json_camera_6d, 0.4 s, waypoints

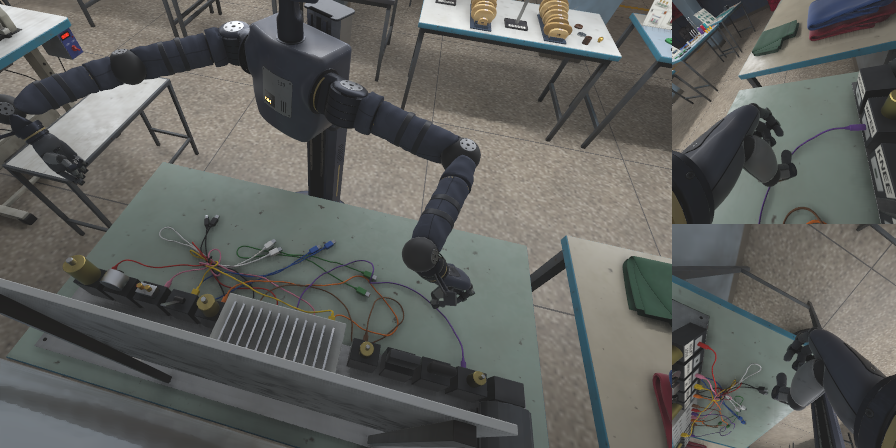R -717 -127 904, 83 56 8, -36 40 84, 10, tips 18 29 107, 18 65 108, 6 43 74, -10 41 66, -22 40 59. L 281 201 799, 1 75 66, -97 18 -18, 13, tips 17 -27 106, 17 -67 107, 7 -43 74, -10 -40 66, -21 -39 60. Base. Camera 862, 5 -57 -82
{"right": {"position": [-0.717, -0.127, 0.904], "rotation": [-0.438, 0.724, -0.533, -0.357, 0.405, 0.842], "gripper": 0.010, "thumb": [0.018, 0.029, 0.107], "index": [0.018, 0.065, 0.108], "middle": [0.006, 0.043, 0.074], "ring": [-0.010, 0.041, 0.066], "little": [-0.022, 0.040, 0.059]}, "left": {"position": [0.281, 0.201, 0.799], "rotation": [0.254, 0.633, -0.732, -0.967, 0.176, -0.183], "gripper": 0.013, "thumb": [0.017, -0.027, 0.106], "index": [0.017, -0.067, 0.107], "middle": [0.007, -0.043, 0.074], "ring": [-0.010, -0.040, 0.066], "little": [-0.021, -0.039, 0.060]}, "base": [0.000, 0.000, 0.000]}

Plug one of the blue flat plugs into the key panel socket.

{"right": {"position": [-0.717, -0.127, 0.904], "rotation": [-0.438, 0.724, -0.534, -0.357, 0.405, 0.842], "gripper": 0.011, "thumb": [0.017, 0.028, 0.106], "index": [0.018, 0.066, 0.108], "middle": [0.006, 0.044, 0.074], "ring": [-0.010, 0.041, 0.066], "little": [-0.022, 0.040, 0.059]}, "left": {"position": [0.206, 0.139, 0.828], "rotation": [0.662, 0.468, -0.586, -0.741, 0.529, -0.414], "gripper": 0.013, "thumb": [0.017, -0.027, 0.106], "index": [0.017, -0.067, 0.107], "middle": [0.007, -0.043, 0.074], "ring": [-0.010, -0.040, 0.066], "little": [-0.021, -0.039, 0.059]}, "base": [0.000, 0.000, 0.000]}
